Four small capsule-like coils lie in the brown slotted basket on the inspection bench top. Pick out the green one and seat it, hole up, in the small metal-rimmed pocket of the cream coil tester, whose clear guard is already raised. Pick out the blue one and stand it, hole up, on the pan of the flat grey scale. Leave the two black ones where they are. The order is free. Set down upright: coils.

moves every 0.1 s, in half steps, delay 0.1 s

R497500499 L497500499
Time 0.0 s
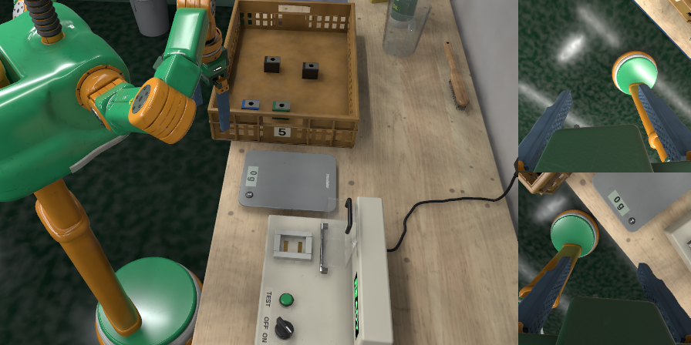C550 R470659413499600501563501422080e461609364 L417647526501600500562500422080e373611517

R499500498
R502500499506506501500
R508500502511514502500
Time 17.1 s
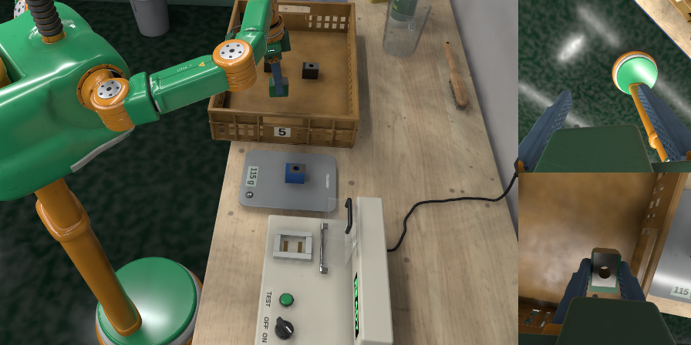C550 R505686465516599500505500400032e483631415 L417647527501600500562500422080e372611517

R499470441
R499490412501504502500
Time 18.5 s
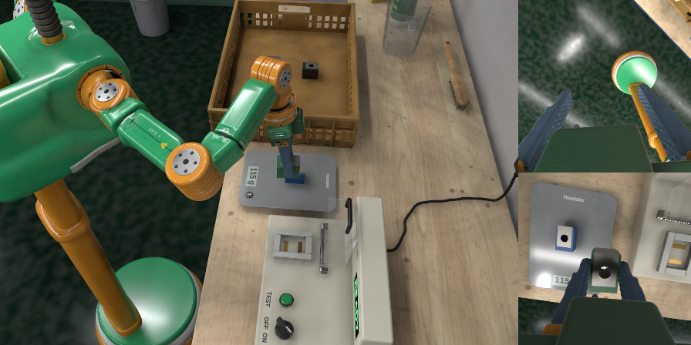C550 R509681396516599501496501400032e469637359 L418646526501600500562500422080e373611517

R500500397498504501500e458518473
R501502399e465518480
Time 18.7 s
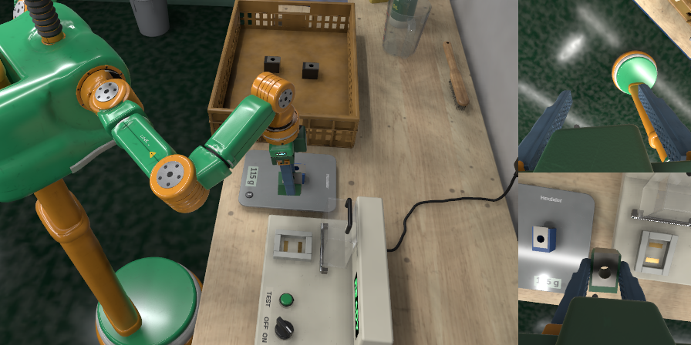C550 R510681384516599501494502400032e464639355 L418647526501600500562500422080e373611517

R500518409497504499500e470518484
R499536422496506501500
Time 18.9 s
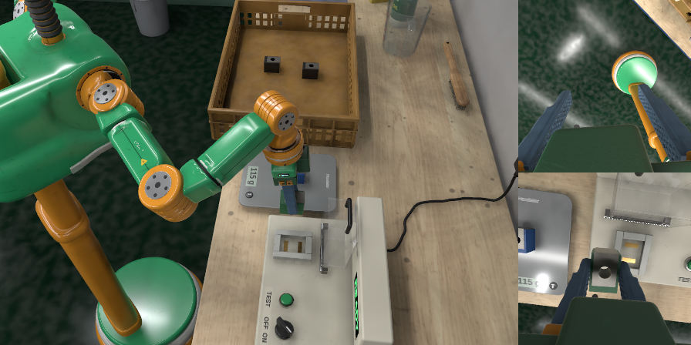C550 R511681374515599501493502400032e460641352 L418646526501600500562500422080e373611517

R498546453
R496548483
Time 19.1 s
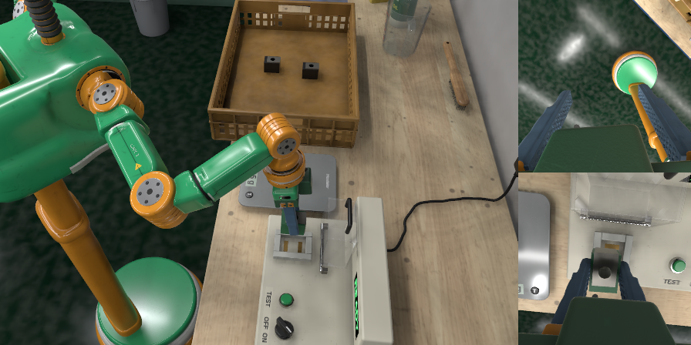C550 R511686366515599500491501400032e456643350 L418646526501600500562500422080e373611517

R496530498
hold
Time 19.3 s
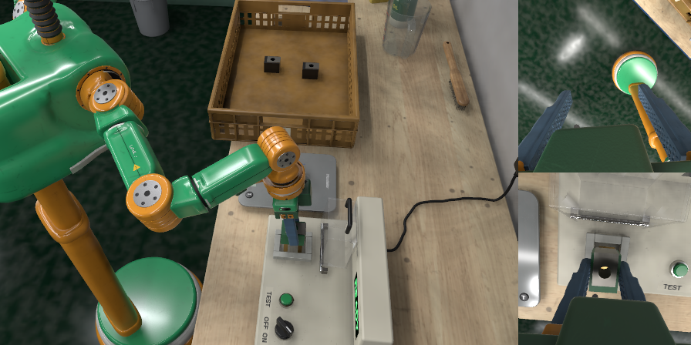C550 R511691365515599498491500400032e455643350 L418646526501600500562500422080e373611517

hold
R497498499
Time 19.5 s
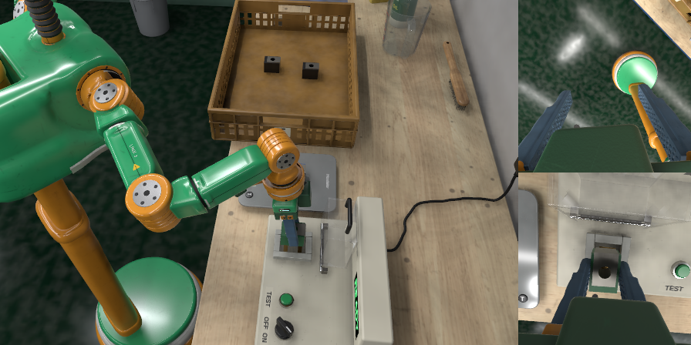C550 R511691365515599498491500400032e454643349 L418647526501600500562500422080e373611517

R499500498
R499510496500504500500
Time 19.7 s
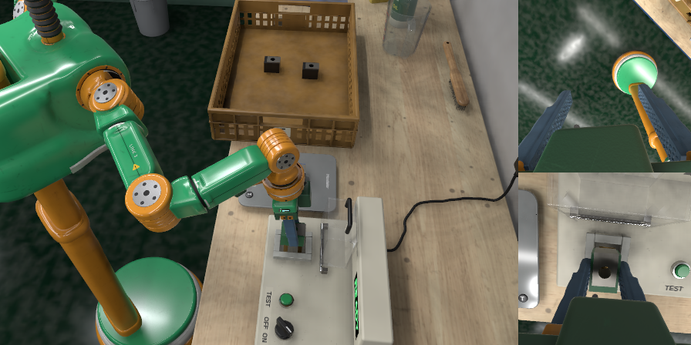C550 R511691365515599499491500400032e454643349 L418647526501600500562500422080e373611517

R500520493499508498500
R499520496
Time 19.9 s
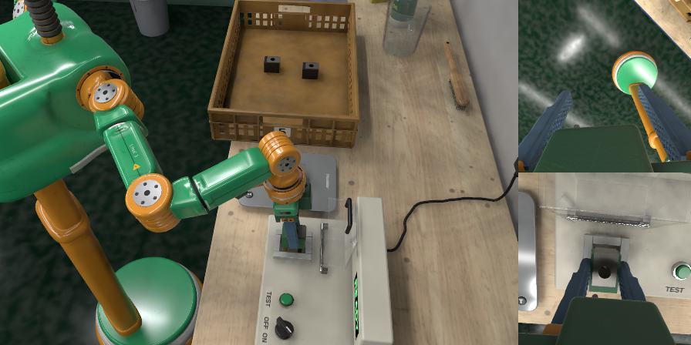C550 R511693364515599498489500401032e454643349 L418646526501600500562500422080e373611517

R497518499
R496516501
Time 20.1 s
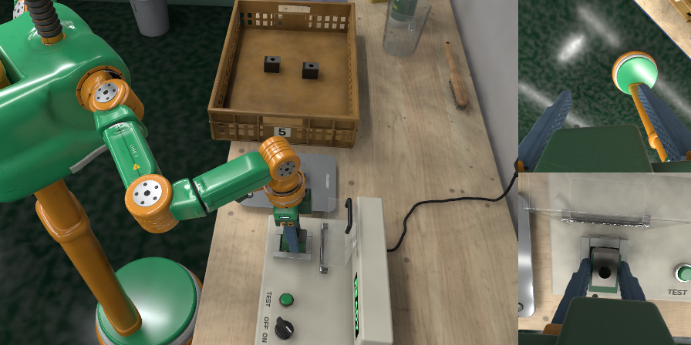C550 R512696364516599498488500401032e454643349 L418646526501600500562500422080e373611517

R496514501
R497508499
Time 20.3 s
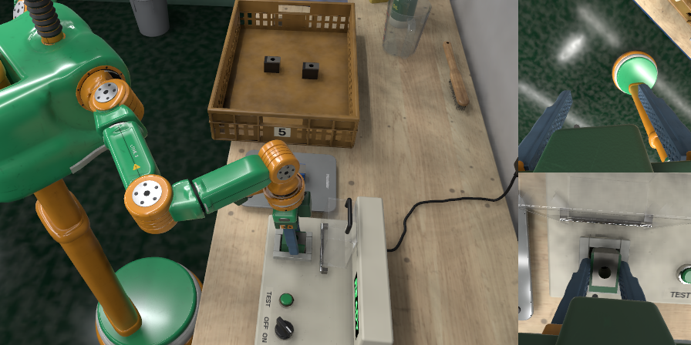C550 R511697364516599498488500401032e454643349 L418646526501600500562500422080e373611517

hold
R497508499502500503500
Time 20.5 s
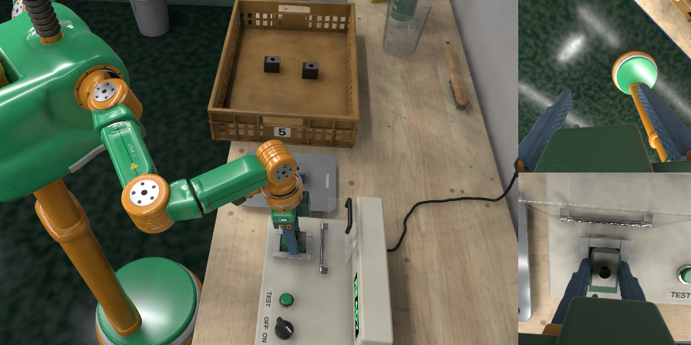C550 R511697364517598497488499401032e453643349 L417647526501600500562500422080e373611517

hold
R497508499502500503524
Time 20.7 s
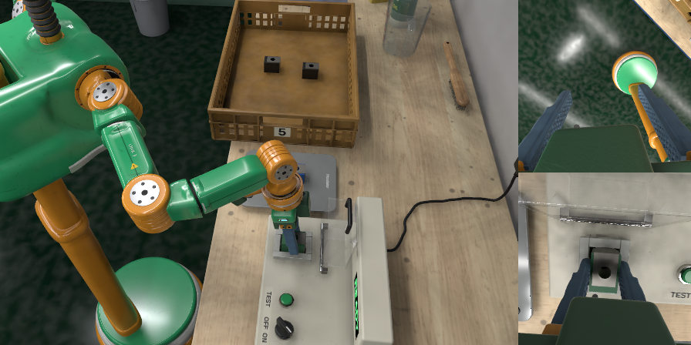C550 R511697364517599498488500401032e453643349 L417647526501600500562500422080e373611517

hold
R500504500501500502500
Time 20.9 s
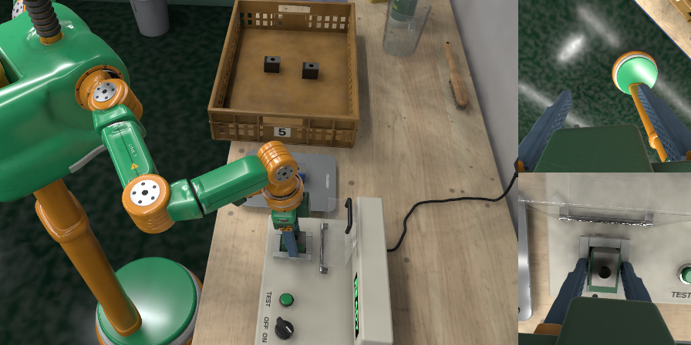C550 R511698364516599498488500401050e453643349 L417647526501600500562500422080e373611517

hold
R497498499
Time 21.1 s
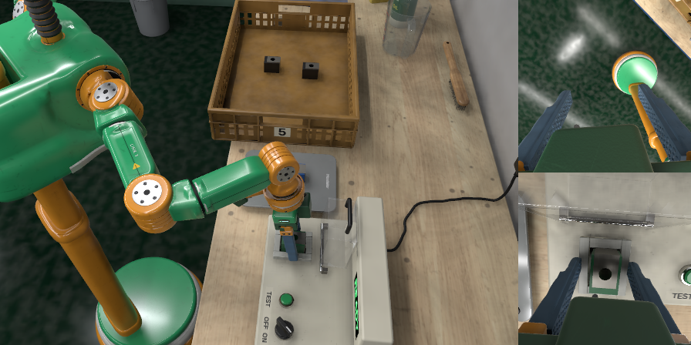C550 R511698364515599498488500401056e454643349 L418647526501600500562500422080e373611517

R497480499
R496458501
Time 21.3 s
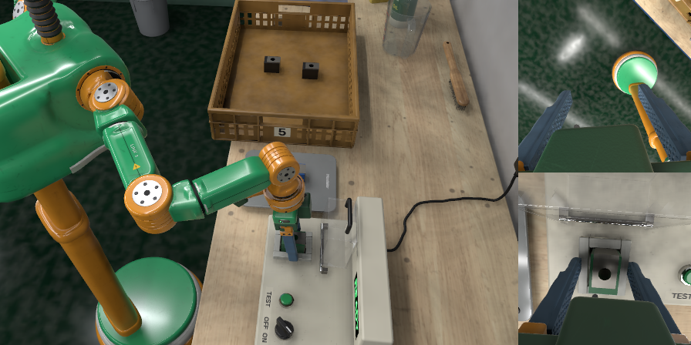C550 R511698364515599498487500401056e454643349 L418647526501600500562500422080e373611517

R488440503
R479430509
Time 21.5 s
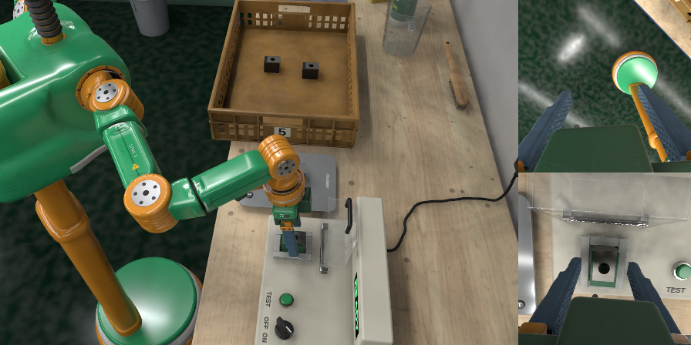C550 R511692364515599498487500401056e454643349 L418646526501600500562500422080e373611517

R468430514
R462434515e498484497
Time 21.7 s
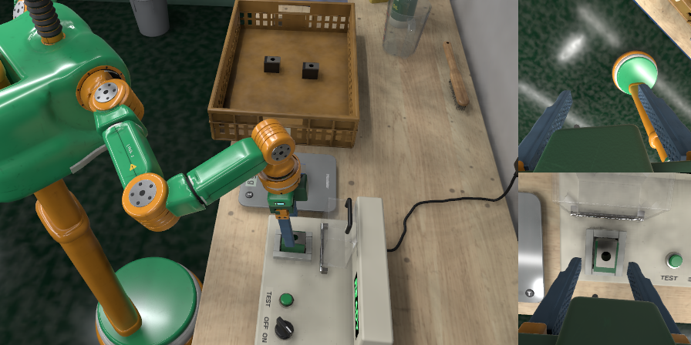C550 R509684365516599498487500401056e454642349 L418647526501600500562500422080e373611517

R466446513e495482496
R472460511e501484497
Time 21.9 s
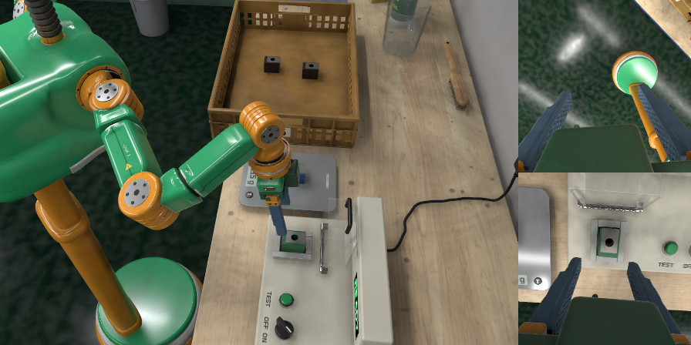C550 R505677367516599498487500401056e453641349 L417647526501600500562500422080e373611517

R483480507e500490500
R494494502
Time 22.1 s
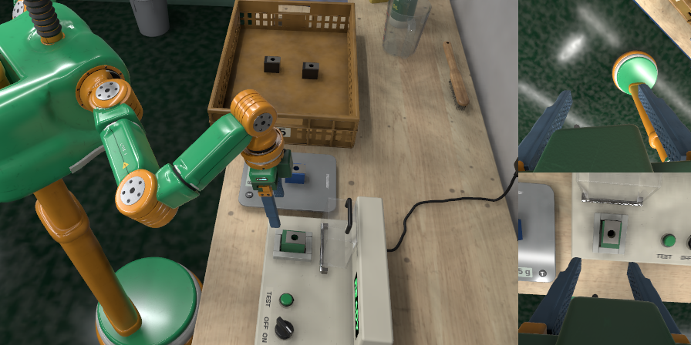C550 R502674368516599498487500401056e453639348 L417646526501600500562500422080e373611517

hold
hold
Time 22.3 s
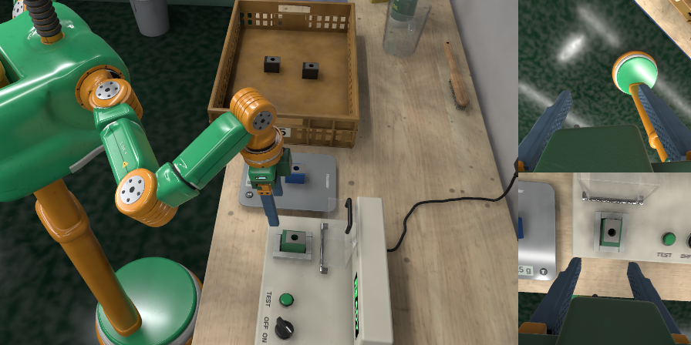C550 R502673368516599498487500401056e453639348 L418647526501600500562500422080e373611517

hold
hold
R495498503
